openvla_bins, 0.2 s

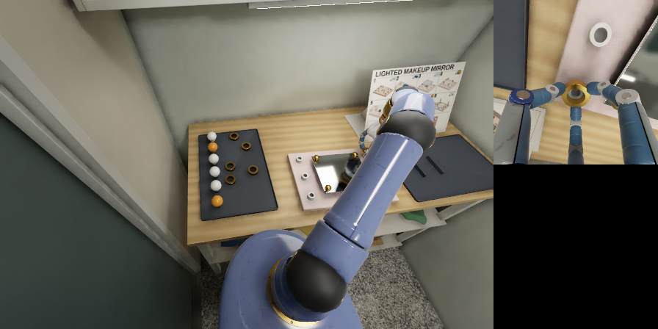R 498 -58 857, 0 60 80, -100 -5 4, 35, tips 0 -25 146, 22 13 146, -22 13 146. Base. Camera 706, 0 -60 -80

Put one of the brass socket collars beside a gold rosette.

128 128 129 128 128 128 37 128 128 128 128 128 128 128 128 128 128 128 128
